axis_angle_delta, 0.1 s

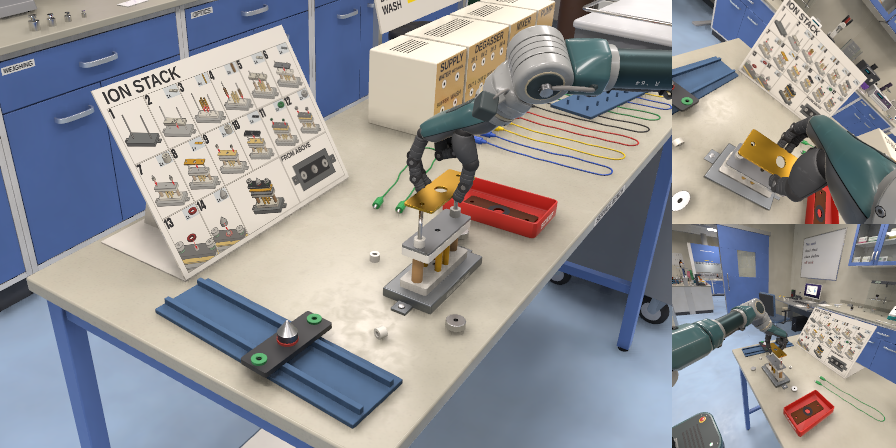R 448 -374 156, 4 0 -100, 99 -16 4, 39, tips 14 19 124, 23 73 126, 6 73 126, -10 43 56, -22 42 51. Base. Camera 167 528 636, 38 -78 -50, -90 -44 0

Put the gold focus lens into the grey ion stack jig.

position: 0.0 0.1 -0.5; gripper: 2.4; thumb: 0.1 1.8 -0.4; index: -0.1 -0.9 -0.1; middle: 0.0 -0.9 -0.3; ring: 0.0 0.0 0.0; little: 0.1 -0.1 0.1
base: 0.0 0.0 0.0
